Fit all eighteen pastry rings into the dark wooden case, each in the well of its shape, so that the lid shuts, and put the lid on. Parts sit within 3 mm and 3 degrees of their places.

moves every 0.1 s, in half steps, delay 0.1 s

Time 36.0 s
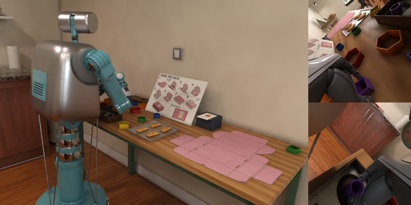C516 R400634667500600500418500557018t515524624i515569625m506545563e458604597 L455635696500600500432500574022t515479624i515429626m506456574e372591701

Rt500498500i500501500 Lt500489500i501513500
Rt500498500i500502500 Lt500498500i500503499
Rt500498500i500502500 Lt500496498i501507497
Rt500493500i500507500m500499503 Lt501490497i502512496m500500497
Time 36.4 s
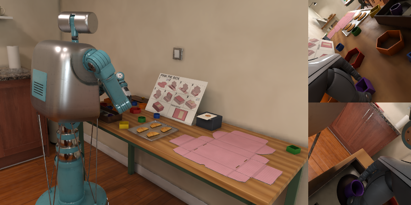C516 R400634667501600500418500557021t515521624i515571625m506545563e458604597 L455635696500600500432500574015t515475625i515434626m506456574e372591701

Ri500507500m500499507 Lt501487496i502513496
Rm500498507 Lm500500497
Rm500500506 Lt501486497i501513497m500500497
Rm500500504 Lm500500497
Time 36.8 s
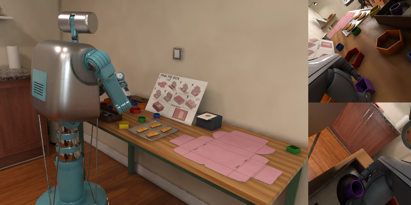C516 R400634667501600500418500557030t515515624i515578625m506543570e458604597 L455635696500600500432499574014t515475624i515435625m507456570e372591701

Rm500501503 Li502513496m500500497
R500492500
R499474499 Lm500500497
R506456500
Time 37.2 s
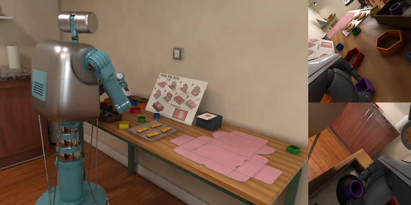C516 R399631666500600500418500557031t515515624i515578625m506544574e458604598 L455635696500600500432499574014t515475624i515435625m507456567e372591701

R523446499 Lt501487497m500500497
R550452493500504500500
R580472485500514500500
R602490482500522500500 Lm500499499
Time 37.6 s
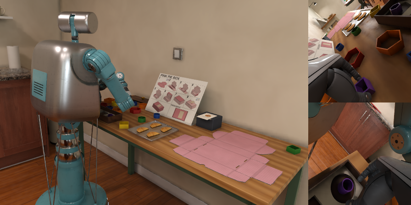C516 R409622665500600501421500561031t515515624i515578625m506544574e465601597 L455635696500600500432500574014t515475624i515435625m507456564e372591701

R609498481500526500500
R610498480500526500500 L501492501
R610498480499526499500 L501472501
R610498480499526499500 L497450497
